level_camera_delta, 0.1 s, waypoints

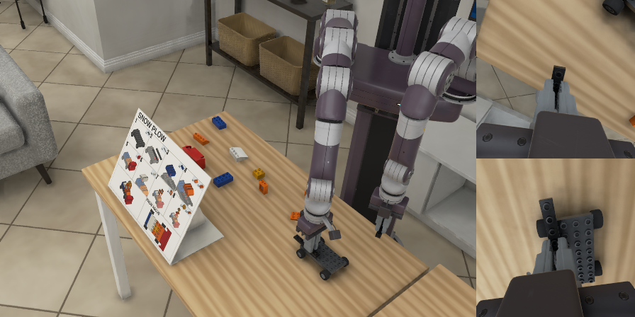R 228 1103 949, 0 100 0, 79 0 61, 9. L 438 1069 994, 0 100 0, -87 0 49, 9. Base. Camera 1159, 1 63 77, 100 -1 0

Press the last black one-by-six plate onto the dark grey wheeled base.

R501503501500501500492 L501500500500500500491 B500500500
